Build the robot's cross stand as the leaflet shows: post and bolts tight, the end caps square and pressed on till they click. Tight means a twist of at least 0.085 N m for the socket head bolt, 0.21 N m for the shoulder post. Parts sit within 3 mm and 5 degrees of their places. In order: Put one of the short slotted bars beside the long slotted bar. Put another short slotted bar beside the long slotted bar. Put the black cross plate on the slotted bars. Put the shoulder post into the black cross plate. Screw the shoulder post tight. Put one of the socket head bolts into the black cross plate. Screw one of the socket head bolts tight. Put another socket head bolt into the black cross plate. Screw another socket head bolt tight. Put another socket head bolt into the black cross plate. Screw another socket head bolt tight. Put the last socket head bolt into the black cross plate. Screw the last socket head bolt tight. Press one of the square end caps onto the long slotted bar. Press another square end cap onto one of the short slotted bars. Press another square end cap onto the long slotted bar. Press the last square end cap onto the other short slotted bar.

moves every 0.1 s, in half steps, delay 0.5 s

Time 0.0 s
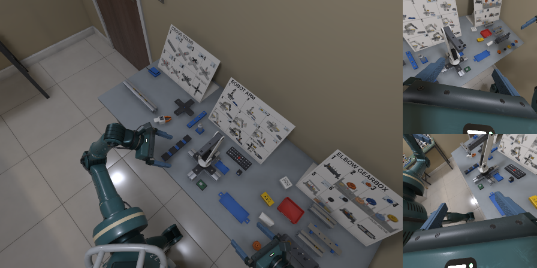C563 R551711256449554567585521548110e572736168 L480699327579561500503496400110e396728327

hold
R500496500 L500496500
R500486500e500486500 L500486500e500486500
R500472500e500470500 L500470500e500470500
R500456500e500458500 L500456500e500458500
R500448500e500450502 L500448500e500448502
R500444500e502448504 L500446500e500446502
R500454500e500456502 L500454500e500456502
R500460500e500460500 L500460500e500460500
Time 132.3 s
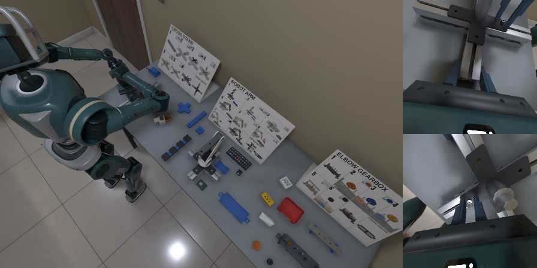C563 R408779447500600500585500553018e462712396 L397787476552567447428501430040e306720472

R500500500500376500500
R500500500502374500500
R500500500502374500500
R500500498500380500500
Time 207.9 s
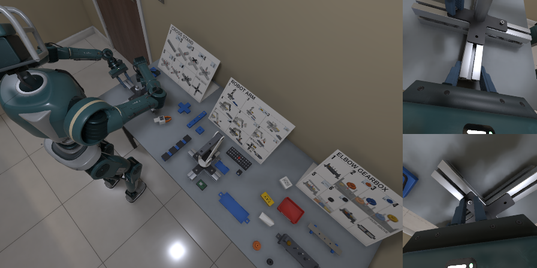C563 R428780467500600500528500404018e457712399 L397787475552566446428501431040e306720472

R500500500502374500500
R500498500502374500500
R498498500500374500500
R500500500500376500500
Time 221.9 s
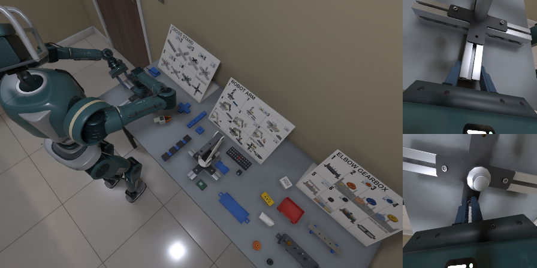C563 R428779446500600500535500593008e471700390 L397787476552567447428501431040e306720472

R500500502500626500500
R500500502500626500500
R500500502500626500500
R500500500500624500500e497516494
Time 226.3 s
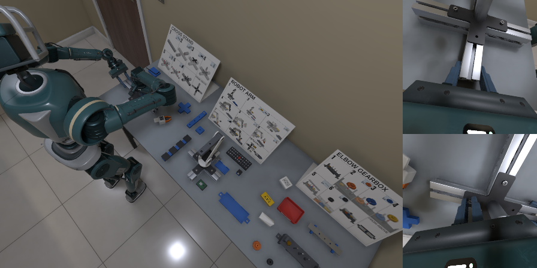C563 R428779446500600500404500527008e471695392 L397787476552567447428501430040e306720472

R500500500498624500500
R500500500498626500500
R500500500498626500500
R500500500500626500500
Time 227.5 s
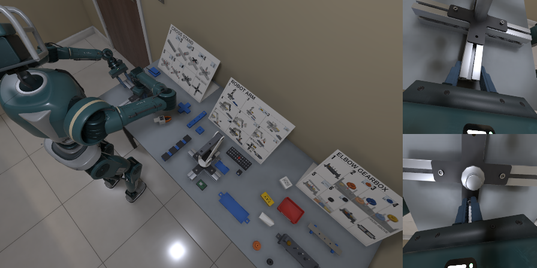C563 R428779447500600501557499582007e471701390 L397787476552567447428501430040e306720472

R500500498498626500500
R498500500498626500500
R498500500498620502500
R498500500500592502500
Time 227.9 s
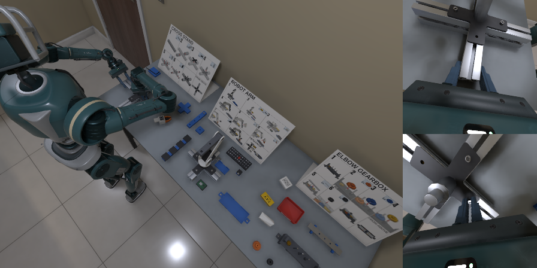C563 R428779447500600501600500507007e471704388 L397787476552567447428501431040e306720472

R498500500500558502500
R498500500500528500500
hold
hold
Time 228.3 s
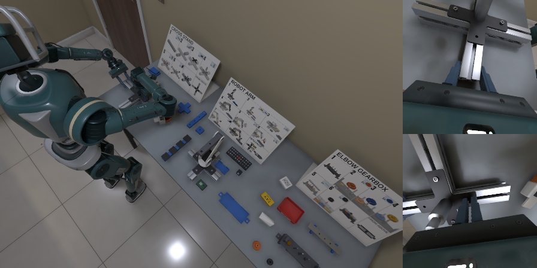C563 R428779447500600500567500426007e470709387 L397787476552567447428501431040e306720472

hold
R498500500500500502510
hold
hold
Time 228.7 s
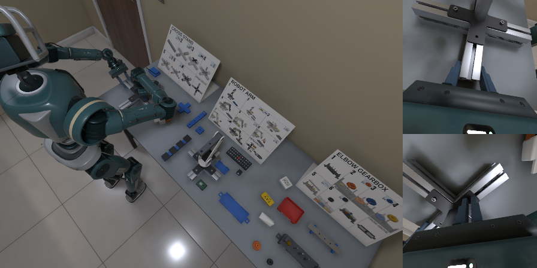C563 R428779446500600500526500403007e470711386 L397787476552567447428501431040e306720472

R502500500
R502500500500474500500
R500500500500426500500e505480508
R500500500500388498500
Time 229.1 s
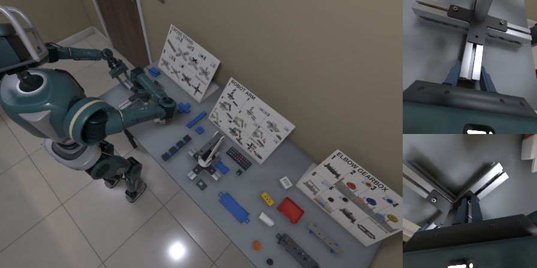C563 R428779446500600500525500403013e470712386 L397787476552567447428501431040e306720472

R500500500502376498500
R500500500502374500500
R500500500500374500500
R500498500500374500500
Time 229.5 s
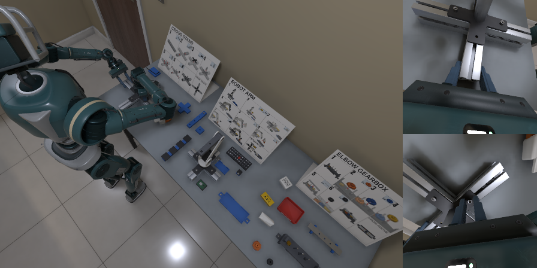C563 R428779446500600500531501405017e470711386 L397787476552567447428501431040e306720472

R500500500502374500500
R500500500502374500500
R500500500500376500500
R500500500500376500500e499480510
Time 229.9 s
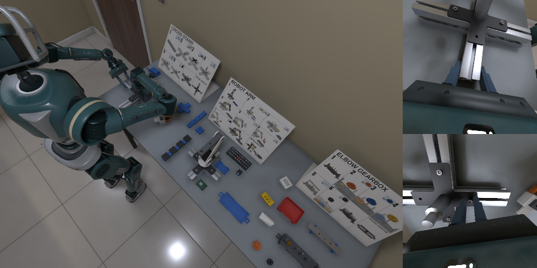C563 R428779446500600500591500459017e471707387 L397787476552567447428501431040e306720472

R500500498500374500500
R502500500502374500500
R500500500502374500500
R500500500502374500500
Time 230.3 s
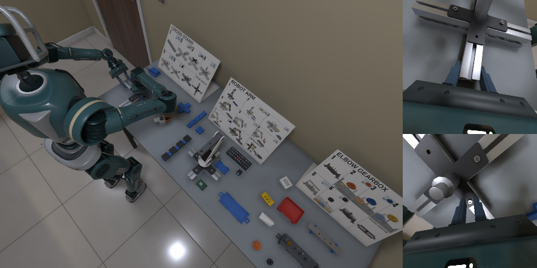C563 R428779446500600500589500546017e471703389 L397787476552567447428501431040e306720472

R500500500500374500500
R500500500500376500500
R500500500500376500500
R500500500502392500500e499480508
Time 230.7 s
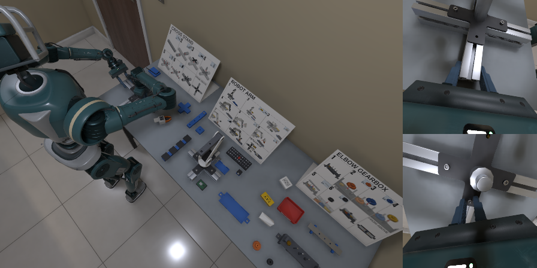C563 R428779446500600500519500598017e471699391 L397787476552567447428501431040e306720472

R500500500502424500500
R500498500500458500482
R500500498500482500500
hold
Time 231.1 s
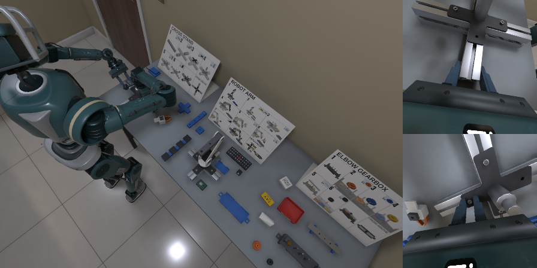C563 R428779446500600500436500576017e471697392 L397787476552567447428501431040e306720472

hold
hold
hold
R500500500498528500500
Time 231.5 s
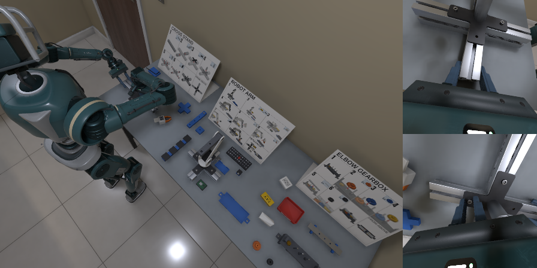C563 R428779446500600500404499529016e471694393 L397787476552567447428501431040e306720472

R500500500498574500500
R500500500498610500500
R500500500500624500500
R500500500500626500500
R500500500498626500500
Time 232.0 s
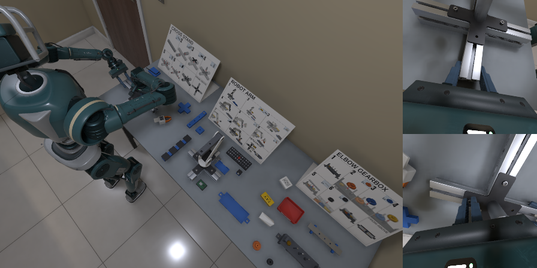C563 R428779446500600501404500527007e471694393 L397787476552567447428501431040e306720472

R500500500498626502500
R500500500500626502500
R500500500500624500500
R500500500498624500500
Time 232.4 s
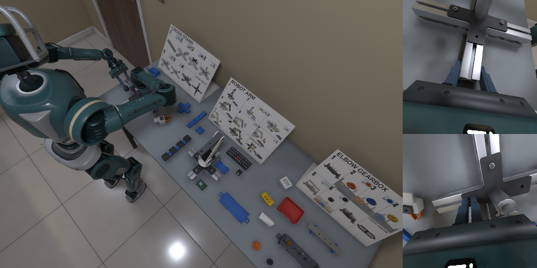C563 R428779447500600500441500581007e471696392 L397787476552567447428501431040e306720472

R500500500498626500500
R500500500500626502500
R500500500500626502500e499512494
R500500500498626500500
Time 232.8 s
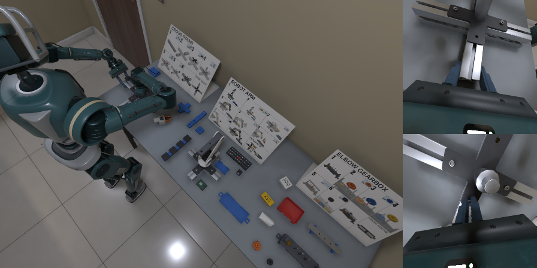C563 R428779447500600501527500596007e471700390 L397787476552567447428501431040e306720472

R500500500498626500500
R500500500500626500500
R500500500500624502500
R500500500498624502500
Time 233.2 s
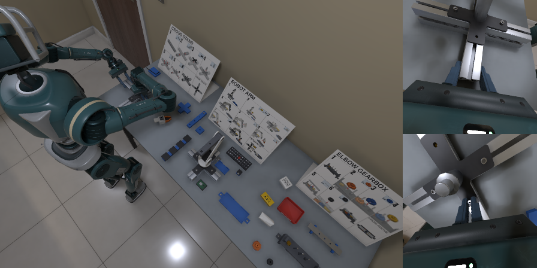C563 R428779447500600500592500539007e471704389 L397787476552567447428501431040e306720472

R500500500498608502500
R500500500500576500500
R500500500500542500500
R500500500500518500500
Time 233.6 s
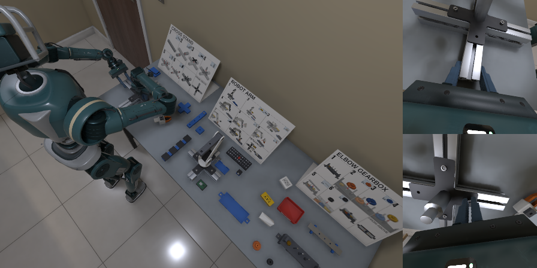C563 R428779447500600500588500452007e471707387 L397787476552567447428501431040e306720472

hold
hold
R500500500500500500511
hold
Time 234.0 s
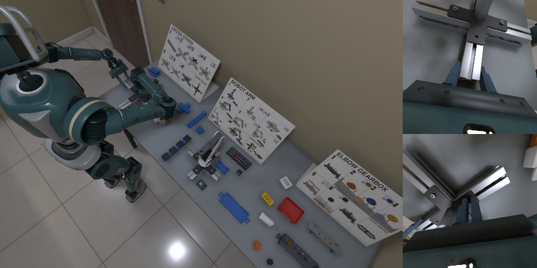C563 R428779446500600500533500405007e470711386 L397787476552566447428501431040e306720472

hold
hold
R498500500500490502500
R498500500500450500500
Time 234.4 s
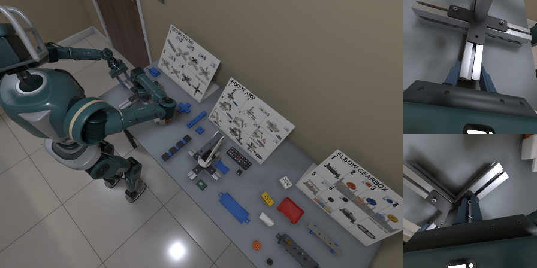C563 R428779446500600500525500403007e470711386 L397787476552566447428501431040e306720472

R500500500500404500500
R500500500502380500500e507472509
R500500500502376500500
R502500500502374500500
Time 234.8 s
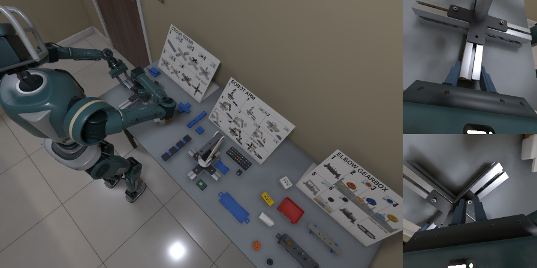C563 R428779446500600500525500403018e470711386 L397787476552566447428501431040e306720472

R500500500500374500500
R500500500500374500500
R498500500502374500500
R500500500502374500500
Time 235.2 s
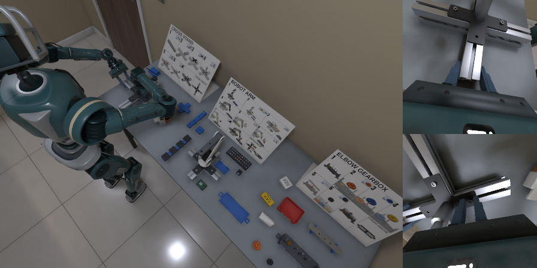C563 R428780447500600500573500431018e470708387 L397787476552566447428501431040e306720472

R500500498502374500500
R500500500502376500500
R500500500502376500500
R500498500500374498500e499478510
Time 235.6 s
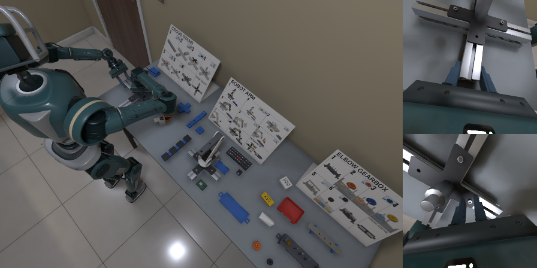C563 R428779447500600500599500514018e471704389 L397787476552566447428501431040e306720472

R500500498500374498500
R500500500500374500500
R500500500500374500500
R500500500502374500500
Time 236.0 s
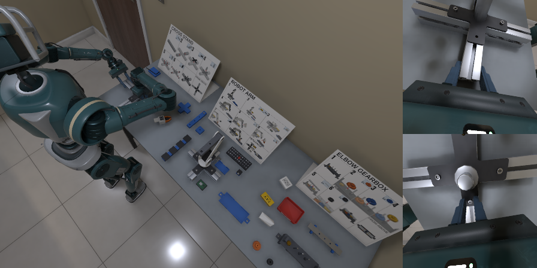C563 R428780446500600500551500586018e471701390 L397787476552566447428501431040e306720472

R500500500502380500500
R502500500500408500500
R500500500500442500482
R500500500500472500500
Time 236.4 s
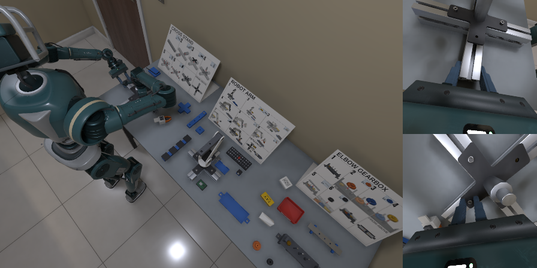C563 R428780446500600500464500593018e471697391 L397787476552566447428501431040e306720472

hold
hold
R500500500500508500500
R500500500500550500500
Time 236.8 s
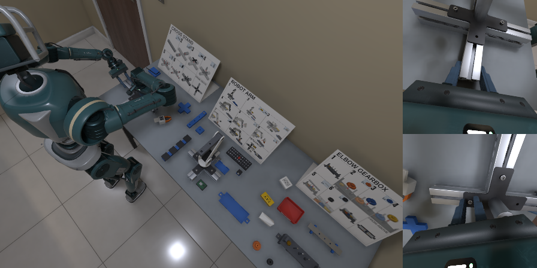C563 R428779446500600500408500538018e471695392 L397787476552566447428501431040e306720472

R500500500500596500500e500506498
R500500500498620500500
R500500500498626500500
R500500500500626500500
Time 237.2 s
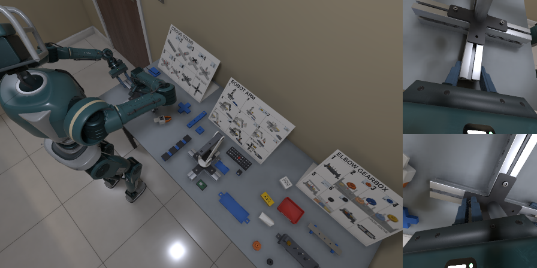C563 R428780446500600500404500526008e471695392 L397787476552566447428501431040e306720472

R500500500500626500500
R500500500500626502500
R502500500500626502500e501512494
R502500500498624500500
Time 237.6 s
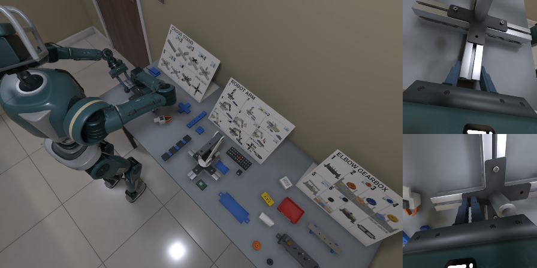C563 R428779446500600500432500574007e471696392 L397787476552566447428501430040e306720472

R502500500498626500500
R500500498498626500500
R500500498500626500500
R500500498498626500500
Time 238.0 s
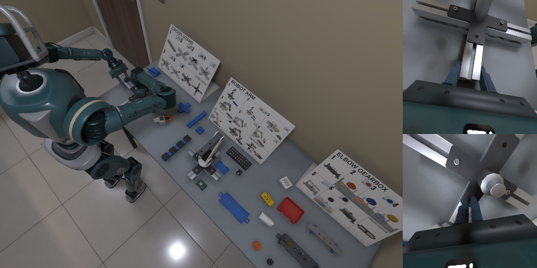C563 R428780447500600500516500599007e471700390 L397787476552566447428501430040e306720472

R500500498498626502500
R500500498498624502500e499514494
R500500498498624500500
R498500498498626500500
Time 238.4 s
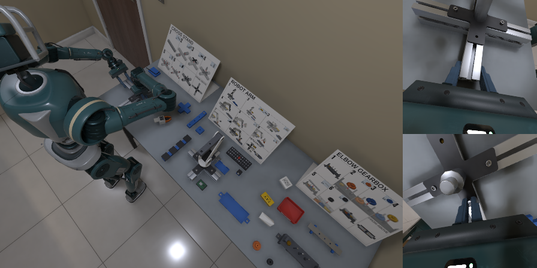C563 R428780447500600501587500549007e471703389 L397787476552566447428501431040e306720472

R498500498498620502500
R498500500498592502500
R498500500498558502500
R498500500500528500500
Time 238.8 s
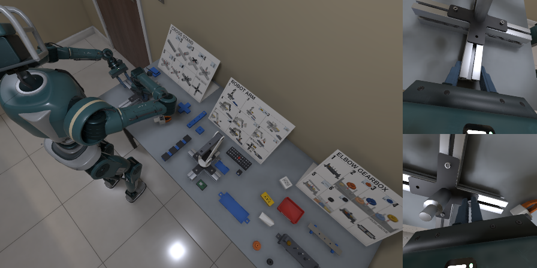C563 R428780447500600501593501463007e471707387 L397787476552566447428501431040e306720472

hold
hold
hold
R498500500500500502510
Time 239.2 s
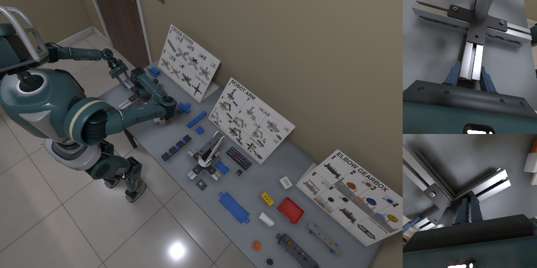C563 R428780446500600500537500407007e470710386 L397787476552566447428501431040e306720472

hold
hold
hold
R502500500500474500500
